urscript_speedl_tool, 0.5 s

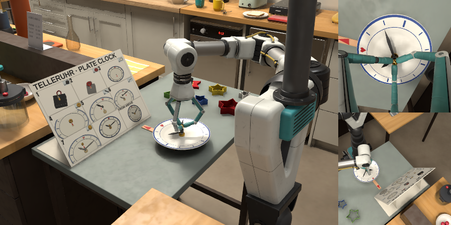R 40 684 1070, 0 100 0, 62 0 -78, 9, tips 0 -11 166, 10 5 167, -10 5 167. Camera 728, 0 49 87, 100 1 0

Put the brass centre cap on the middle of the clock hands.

speedl(in_tool([0.001, -0.001, 0.012, 0.00, 0.00, 0.00]), a=5)
rq_move(255)
set_thumb([0.000, 0.002, 0.000])
set_index([0.000, 0.000, 0.000])
set_middle([-0.001, 0.002, 0.001])
